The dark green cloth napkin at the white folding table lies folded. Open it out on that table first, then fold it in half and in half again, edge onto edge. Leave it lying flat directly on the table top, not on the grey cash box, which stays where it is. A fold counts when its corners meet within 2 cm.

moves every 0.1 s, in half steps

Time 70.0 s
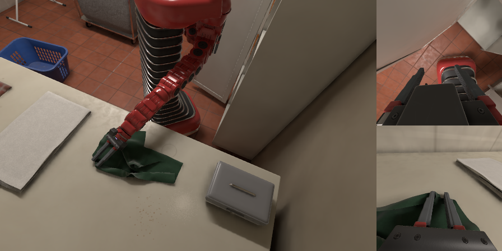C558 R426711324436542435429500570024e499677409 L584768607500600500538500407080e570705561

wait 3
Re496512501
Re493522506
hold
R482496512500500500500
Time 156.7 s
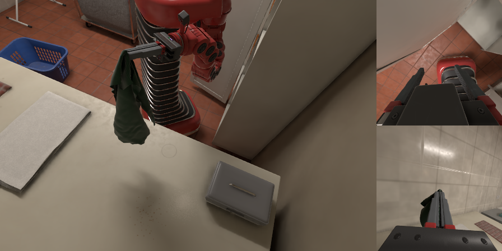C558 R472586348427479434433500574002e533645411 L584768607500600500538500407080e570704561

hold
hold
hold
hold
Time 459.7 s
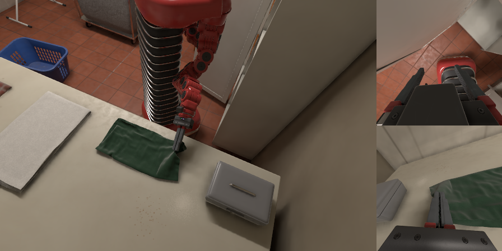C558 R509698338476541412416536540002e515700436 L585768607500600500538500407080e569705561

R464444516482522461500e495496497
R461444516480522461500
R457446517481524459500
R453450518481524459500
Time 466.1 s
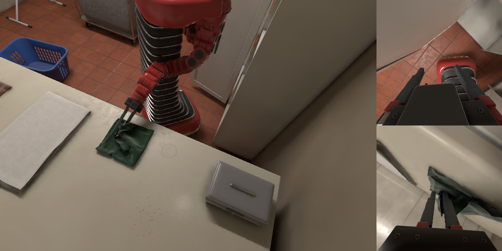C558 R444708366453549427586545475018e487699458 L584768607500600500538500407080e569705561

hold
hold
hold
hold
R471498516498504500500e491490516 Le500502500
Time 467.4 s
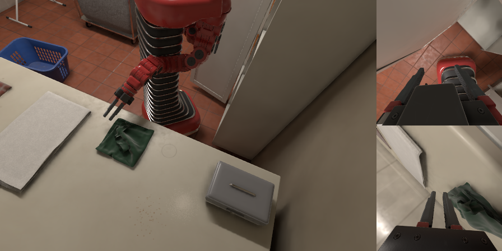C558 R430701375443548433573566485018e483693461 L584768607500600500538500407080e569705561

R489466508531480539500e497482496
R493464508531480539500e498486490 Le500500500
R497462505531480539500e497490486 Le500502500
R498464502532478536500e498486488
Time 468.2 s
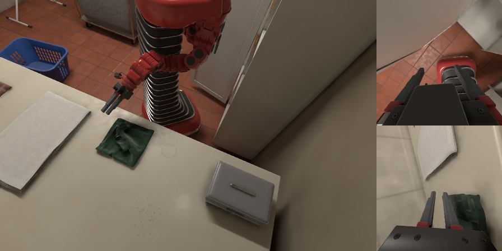C558 R429691376440548436542587525018e483687459 L584768607500600500538500407080e569705561

R508476498535476531500e499480484
R510474498535476531500e500484480
R509474496533474530500
R509474496533474530500
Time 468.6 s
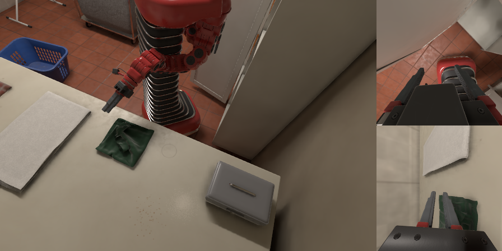C558 R431688376441550437524586546018e483685456 L584768607500600500538500407080e569705561

R511474496533474532500
R513476495535476531500
R515478495535476531500
R515482493535476531500
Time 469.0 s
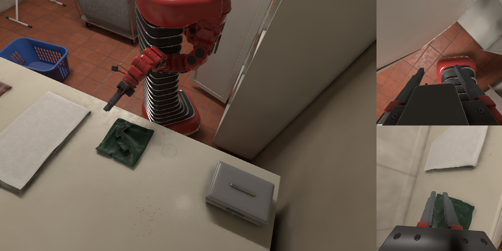C558 R433684375440551438503578562018e484681454 L584768607500600500538500407080e569705561

R515484495535476531500
R515484493535474529500
R517484492534472528500e506488478
R520486490534470524500e505484476
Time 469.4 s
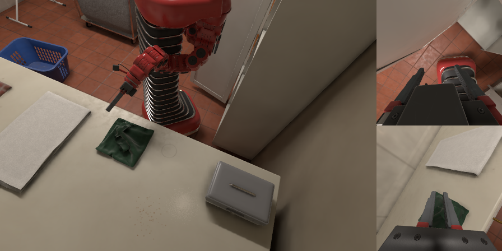C558 R436683373441553440482564575018e485678451 L584768607500600500538500407080e569705561

R522488489534468524500
R525492491535468521500
R527494490535468521500
R526496488535468521500
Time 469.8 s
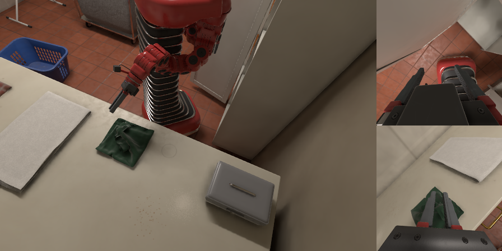C558 R439681372445558440462547580018e486676448 L584768607500600500538500407080e569705561

R526498488535468521500
R528500488537468521500
R528500488537468521500
R528500488537468521500
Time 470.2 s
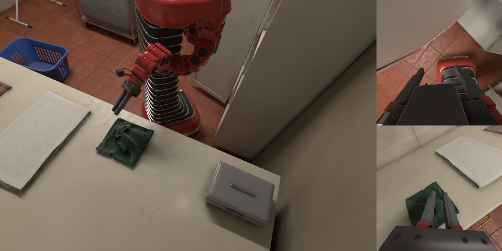C558 R443682370448563442446528580018e489673443 L584768607500600500538500407080e569705561

R530500486535468521500
R528500488535468521500
R529502490535468519500
R519500494525476513500
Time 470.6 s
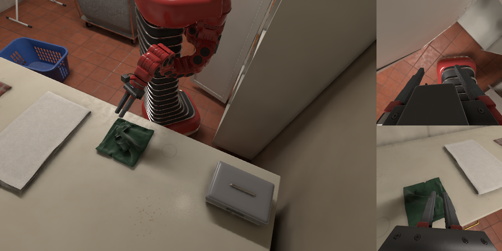C558 R448682368450568446430505571018e492670438 L584768607500600500538500407080e569705561

hold
hold
hold
hold
hold
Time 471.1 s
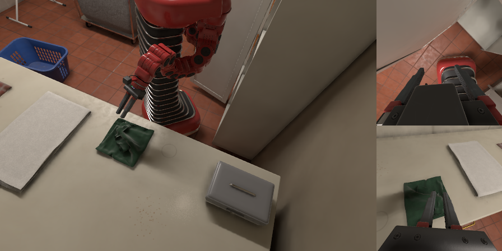C558 R449682367451569447427501568018e494669436 L584768607500600500538500407080e569705561

R506516491500502502540
R512536477500504502540
R519556465500504502540
R522564459498506502540
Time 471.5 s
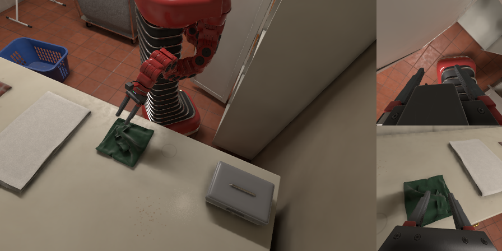C558 R451687364450569448428500569054e496672434 L584768607500600500538500407080e569705561

R522566461498504502533
R521560465498504502500
R514542477
hold
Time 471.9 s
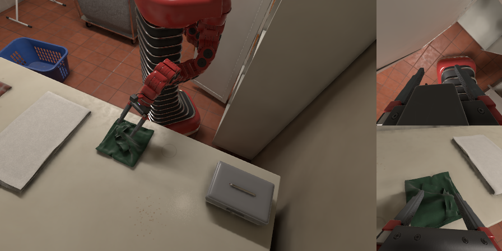C558 R454696358448568448429500571080e501678431 L584768607500600500538500407080e569705561

hold
R500502500
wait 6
R498498502
hold
hold
hold
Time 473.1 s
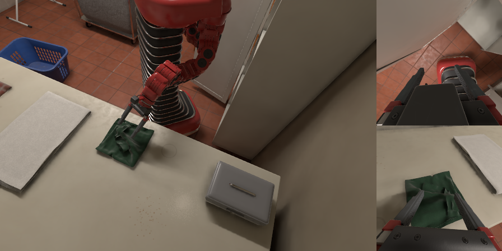C558 R454697358448568448429500571080e501679431 L584768607500600500538500407080e569705561

R495504477498492502460
R492512451496484503460
R488524425495476503460
R488532415493474504460
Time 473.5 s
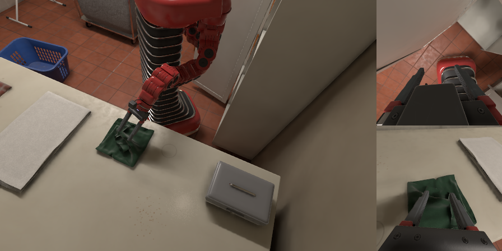C558 R453699352451567445425500566054e502680428 L584768607500600500538500407080e569705561

R492548430496478503471
R495556456500486500500
R499546478
hold
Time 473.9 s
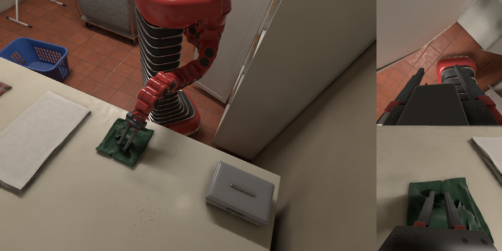C558 R452707343456567440419500559025e503682423 L584768607500600500538500407080e569705561

hold
hold
hold
hold
hold
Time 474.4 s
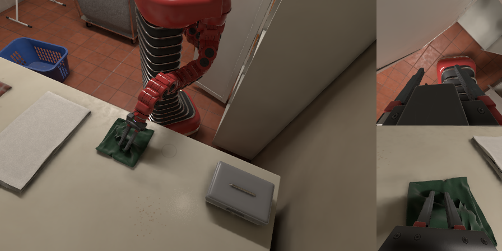C558 R452708343456567440419500559025e504683423 L584768607500600500538500407080e569705561

R498500502
R498502502
R498506502
R498506502
R498508502
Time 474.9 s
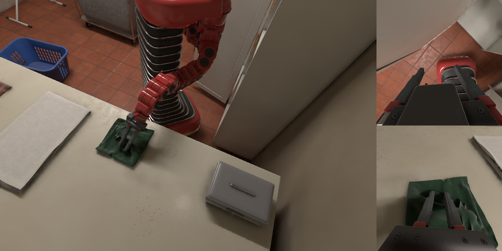C558 R452709343456567440419500559025e504684424 L584768607500600500538500407080e569705561

R498508502
R498508502
R498508502
R498508502
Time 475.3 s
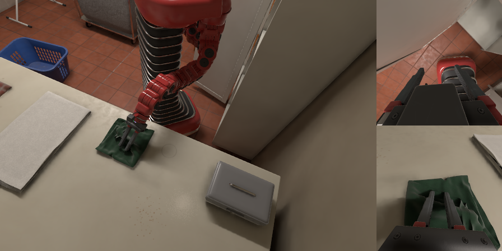C558 R452710343456567440419500559025e503685424 L584768607500600500538500407080e569705561

R498508500
R498508500
R498508500
R498508502
